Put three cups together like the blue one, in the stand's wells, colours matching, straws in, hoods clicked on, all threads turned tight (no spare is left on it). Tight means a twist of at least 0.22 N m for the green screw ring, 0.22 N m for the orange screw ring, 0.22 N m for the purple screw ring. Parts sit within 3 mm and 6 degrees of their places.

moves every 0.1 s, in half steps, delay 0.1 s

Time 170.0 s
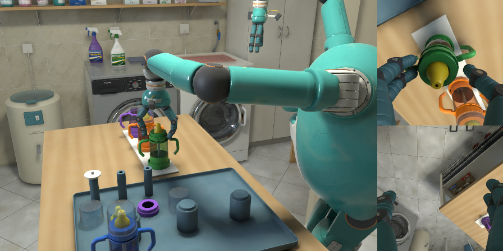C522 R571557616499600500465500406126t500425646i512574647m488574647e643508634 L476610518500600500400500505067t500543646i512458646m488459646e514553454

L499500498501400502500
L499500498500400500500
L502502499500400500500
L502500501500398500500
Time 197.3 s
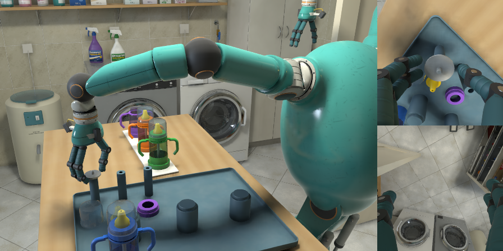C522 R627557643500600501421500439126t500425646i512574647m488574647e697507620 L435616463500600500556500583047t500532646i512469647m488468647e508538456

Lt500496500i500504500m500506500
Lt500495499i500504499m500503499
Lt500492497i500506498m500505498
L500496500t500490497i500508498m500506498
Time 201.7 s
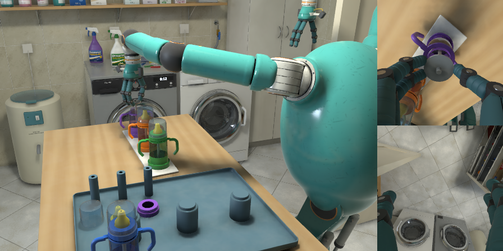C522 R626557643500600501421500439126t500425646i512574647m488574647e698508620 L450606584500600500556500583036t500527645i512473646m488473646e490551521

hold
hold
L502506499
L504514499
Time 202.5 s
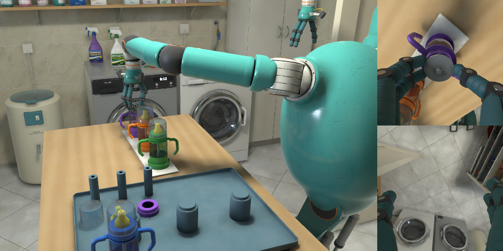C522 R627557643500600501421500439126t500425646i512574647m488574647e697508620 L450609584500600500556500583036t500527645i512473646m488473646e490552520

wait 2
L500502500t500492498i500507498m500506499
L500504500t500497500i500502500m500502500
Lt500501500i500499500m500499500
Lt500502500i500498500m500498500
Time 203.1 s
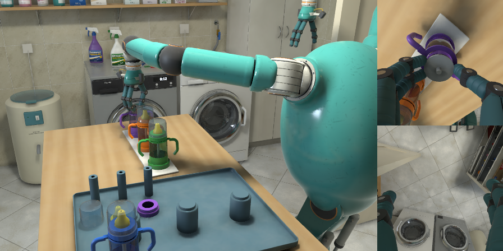C522 R627557643500600501421500439126t500425646i512574647m488574647e697508620 L450610584500600500556500583037t500527645i512473646m488473646e490552520

L500498500t500503500i500497500m500497500
L500494500t500504500i500496500m500496500
L500484500t500504500i500496500m500496500
L499478496
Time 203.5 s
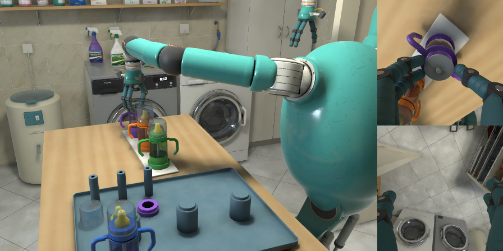C522 R626557643500600501421500439126t500425646i512574647m488574647e697508620 L450609584500600500556500583043t500530645i512470647m488470646e490552520

L495474481500496500500t500502500
L491474459500490500500
L485482429500482500500t500501500
L479492406500478500500
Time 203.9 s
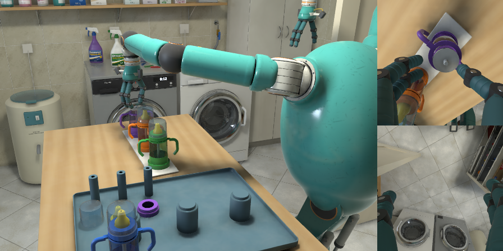C522 R627557643500600501421500439126t500425646i512574647m488574647e697508620 L449604579500600500553500585049t500533645i512468647m488467646e490550516

L478502392500476500500
L479508392500474500500
L480510394500474500500
L482508393500474500500
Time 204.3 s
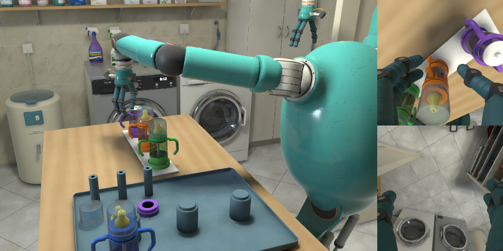C522 R626557643500600501421500439126t500425646i512574647m488574647e698508620 L444604557500600500537500593049t500534645i512467647m488467646e489548497

L486508392500474500500
L490510393500474500500
L494510392499476498500
L496510391499474498500
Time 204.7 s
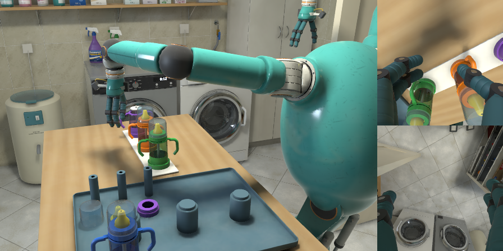C522 R627557643500600501421500439126t500425646i512574647m488574647e698508620 L441606534500600500518500598049t500534645i512467647m488467646e494545479

L500510390498474501500
L502508392500474500500
L506508391500474500500
L510510392500474500500
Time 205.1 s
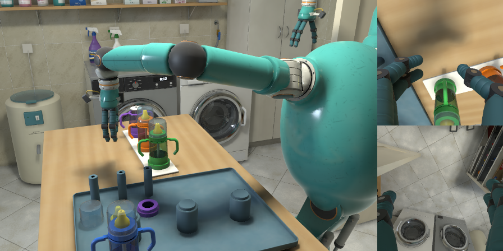C522 R627557643500600501421500439126t500425646i512574647m488574647e698508620 L441608510500600500498500600049t500534645i512467647m488467646e501541465

L515510393500474500500
L517510392500474500500e542482456
L522510395500476500500
L524512396500476500500
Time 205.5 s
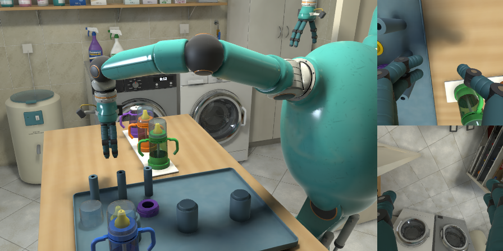C522 R627557643500600501421500439126t500425646i512574647m488574647e697508620 L444611483500600500476499597050t500534645i512467647m488467646e513535453

L526516394498474501500
L527524398499476498500
L526532404499478498500
L522536413500480500500e520500482
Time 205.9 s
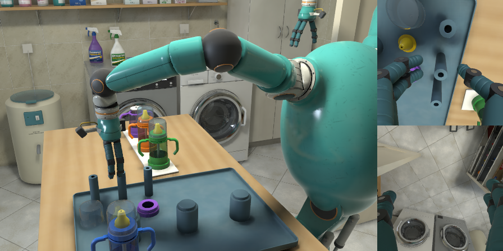C522 R627557643499600501421500439126t500425646i512574647m488574647e698508620 L449615463500600500460500592050t500534645i512467647m488467646e519532448

L517532433500484500500
L513524455500488500500
L508512475498494501500
hold
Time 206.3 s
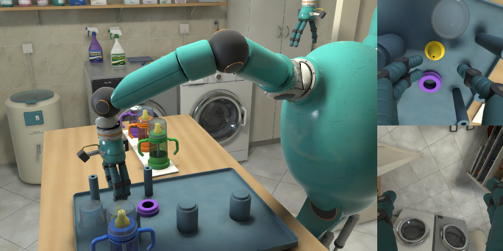C522 R627557643500600501421500439126t500425646i512574647m488574647e698508620 L453621448500600501449500586050t500534645i512467647m488467646e522532446

hold
hold
L500516500t500492500i500508500m500508500
L500534500t500488500i500512500m500512500
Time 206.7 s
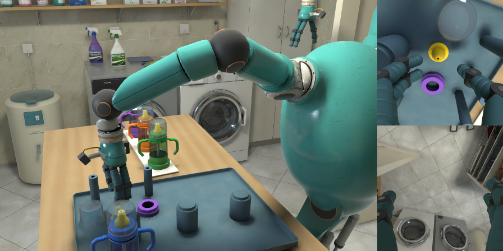C522 R627557643500600501421500439126t500425646i512574647m488574647e697508620 L453622447500600500449500586049t500534645i512468647m488467646e522532445

L498540499t500488500i500512500m500512500
L498536501t500498500i500502500m500502500
L500530500t500494499i500505499m500505499
L500522500t500499500i500501500m500501500
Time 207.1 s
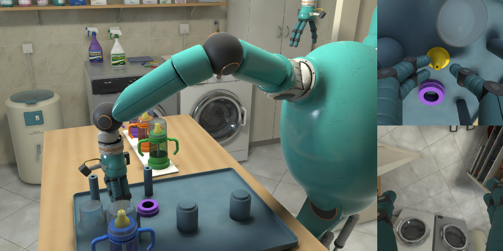C522 R626557643500600501421500439126t500425646i512574647m488574647e697508620 L453630447500600500449500586029t500523645i512478647m488477647e519534447

L500512500t500494499i500505499m500505499
Lt500500501i500501500m500501500
Lt500497500i500502500m500502500
Lt500502501i500499501m500500501
Lt500497500i500503500m500503500
Lt500496500i500504500m500504500
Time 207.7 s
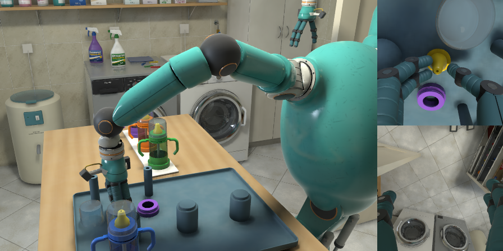C522 R627557643500600501421500439126t500425646i512574647m488574647e698508620 L453632447500600500449500586021t500519645i512481646m488481646e518535448

L499500498t500495500i500505500m500505500
Lt500495500i500504500m500504500
Lt500495500i500505500m500504500
Lt500495500i500505500m500505500
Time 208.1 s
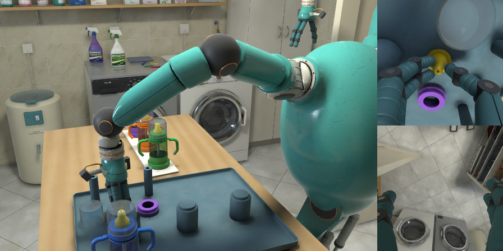C522 R627557643500600501421500439126t500425646i512574647m488574647e697508620 L453632446500600500449500586011t500514645i512486646m488486646e518535448

Lt500495500i500505500
Lt500499500i500501500m500501500
Lt500496498i500502499m500502499
Lt500493497i500504498m500505498
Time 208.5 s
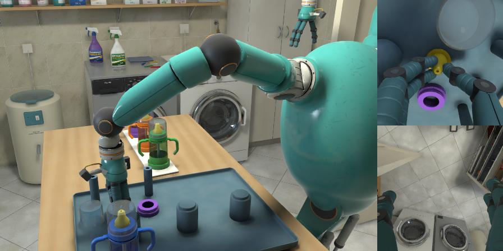C522 R627557643500600501421500439126t500425646i512574647m488574647e697508620 L453632446500600500449500586007t500512646i512489647m488487647e518535448

L500496500
L499478504500498500500t500493497i500505498m500506498
L498456509500496500500
L494434524500492500500
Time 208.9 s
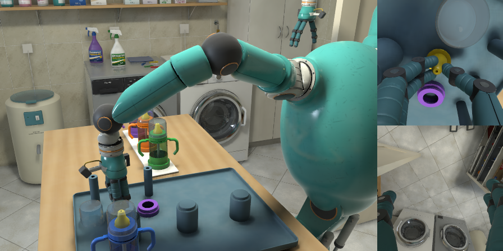C522 R626557643500600501421500439126t500425646i512574647m488574647e697508620 L453629447500600500448500585004t500510645i512489646m488487647e518534447

L490420540500488500500m500507498e516488492
L484414550500484500500
L482418557500480500500
L480438572500476500500
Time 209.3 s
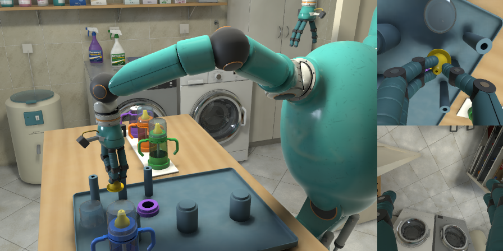C522 R627557643500600501421500439126t500425646i512574647m488574647e697507620 L450612456500600500440500580004t500510645i512490646m488488647e522531446

L475458585500472500500
L475476594500468500500
L475486600500466500500
L477490601500466500500
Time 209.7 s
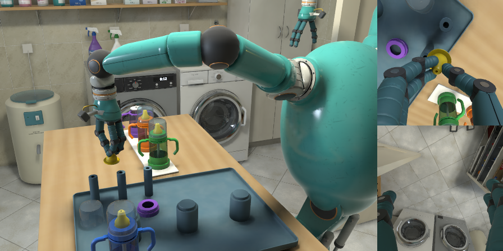C522 R627557643500600501421500439126t500425646i512574647m488574647e697507620 L446603475500600500423500564004t500510645i512490646m488488647e517531450

L479490599500466500500
L481490600500466500500
L486490601500466500500
L490490602501466502500
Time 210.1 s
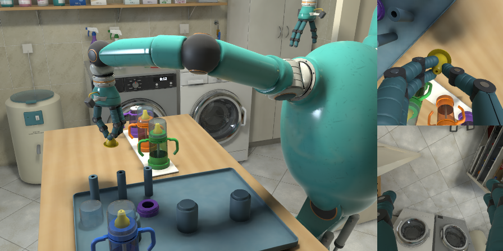C522 R627557643500600501421500439126t500425646i512574647m488574647e697507620 L441601497500600500410500543004t500510645i512490646m488488647e507536458

L491490600501466502500
L494488601500466500500
L498490600500466500500e465520563
L501490599500468500500e469512564
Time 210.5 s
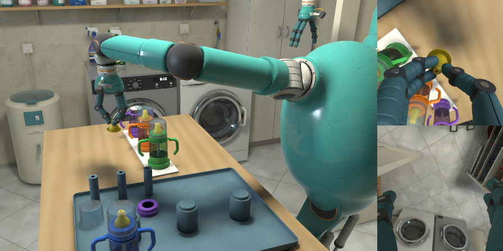C522 R627557643500600501421500439126t500425646i512574647m488574647e697507620 L440598519500600500402500519004t500510645i512490646m488488647e498543469

L504488600501468502500
L508488601501466502500
L510492601500466500500
L512490600500466500500
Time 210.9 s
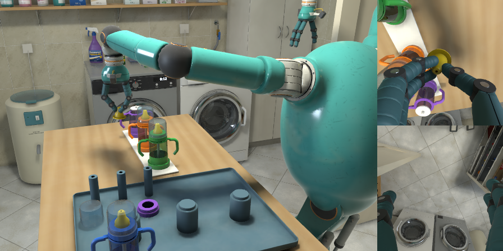C522 R627557643500600501421500439126t500425646i512574647m488574647e698508620 L441596541500600500400500494004t500510645i512490646m488488647e492545484

L515490602501466502500m500507497
L518490601501466502500
L520490598500468500500
L520490598500468500500
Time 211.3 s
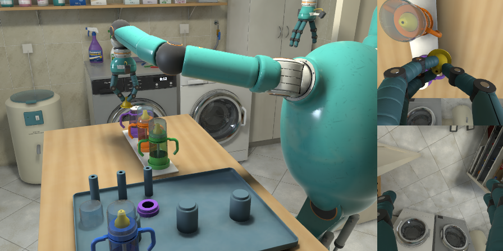C522 R627557643500600501421500439126t500425646i512574647m488574647e697508620 L446593566500600500406500466004t500510645i512490646m488488647e489548506

L518490590501470502500
L517492570500478500500
L510494547500484500500
L504498524
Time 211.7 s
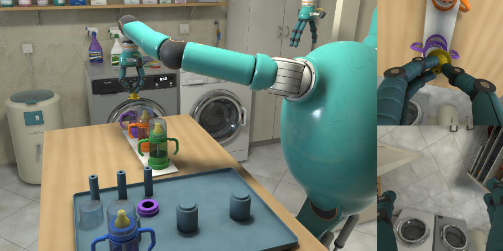C522 R627557643500600501421500439126t500425646i512574647m488574647e697508620 L449591581500600500413500451004t500510645i512490646m488488647e490547519

hold
hold
hold
L499514498506500492500
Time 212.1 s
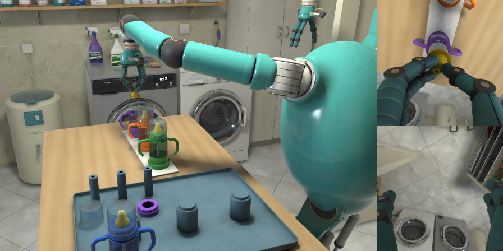C522 R626557643500600501421500439126t500425646i512574647m488574647e697508620 L449591583500600500414500449004t500510645i512490646m488488647e491547522

L499526496511500487500
L497530495508500490500
L499526498
L501522502
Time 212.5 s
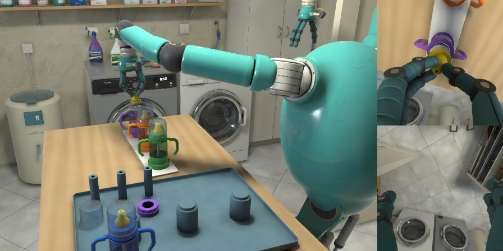C522 R626557643500600501421500439126t500425646i512574647m488574647e698508620 L449596582507600505414508449004t500510645i512490646m488488647e490550521

L501514502
hold
L500502500
hold
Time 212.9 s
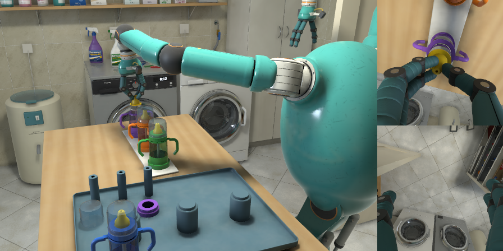C522 R626557643500600501421500439126t500425646i512574647m488574647e698508620 L449599582507600505414508449004t500510645i512490646m488488647e490552521

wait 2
L500504500t500495498i500503499m500508496
L500508500
L500510500
L500510500
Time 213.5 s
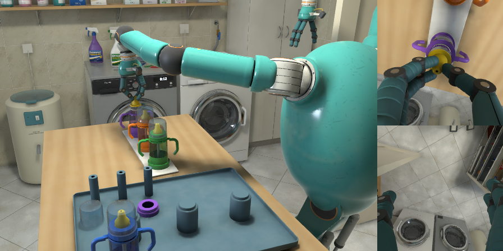C522 R627557643500600501421500439126t500425646i512574647m488574647e697508620 L449600583507600505414508449004t500510645i512490646m488488646e490552520

L500510500
L500510500
L500508500
hold
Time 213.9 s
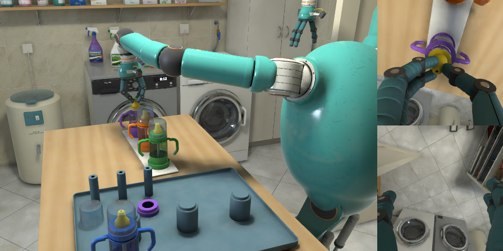C522 R627557643500600501421500439126t500425646i512574647m488574647e697508620 L449602583507600505414508449004t500510645i512490646m488488646e490553520

hold
hold
Lt500497499i500502500m500504499
L500502500t500499500i500501500m500501500
Lt500501500i500499500m500499500
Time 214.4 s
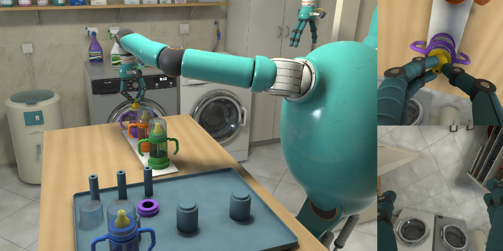C522 R627557643500600501421500439126t500425646i512574647m488574647e697508620 L449603583507600505414508449005t500511646i512490647m488488646e490553520

Lt500503500i500497500m500497500
L500498500t500504500i500496500m500496500
L500492500t500509500i500492500m500493500
L500484500t500516500i500484500m500485500
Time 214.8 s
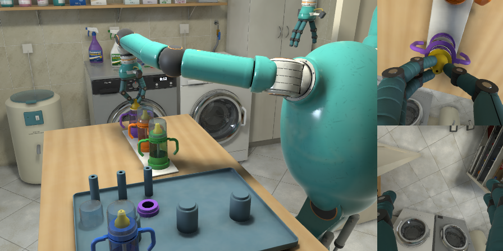C522 R626557643500600501421500439126t500425646i512574647m488574647e697508620 L449602583507600505414508449014t500515646i512486647m488484647e490553520

L501480496500498500500t500522500i500478500m500478500
L505480478498492501500t500523500i500477500m500477500
L509482456498484501500m500485500
L512478429500476500500
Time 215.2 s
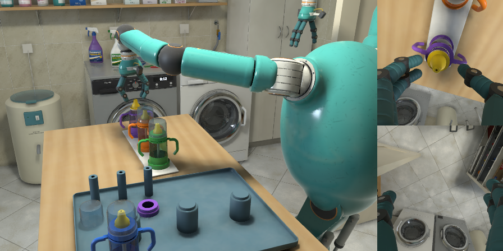C522 R627557643500600501421500439126t500425646i512574647m488574647e697508620 L450598579506600504417508445058t500538646i512464647m488462647e490551518

L515472409501470502500
L517468402499466502500
L519470402498464501500
L519478402498464499500
